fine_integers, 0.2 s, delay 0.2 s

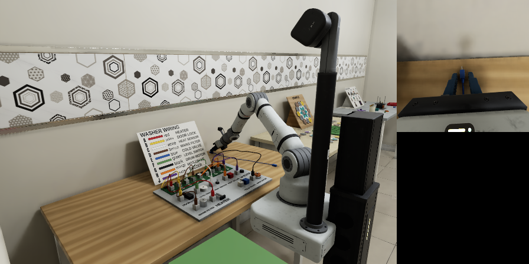R 800 -255 850, 76 5 -64, 5 -100 -1, 26. Base. Camera -384 958 1415, 72 -65 -25, -68 -73 -3
80020,-25466,85017,-28222,-727,-13126,2581,0,0,0

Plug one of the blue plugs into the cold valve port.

81443,-25336,83279,-28313,-470,-13142,2581,-1,3,0
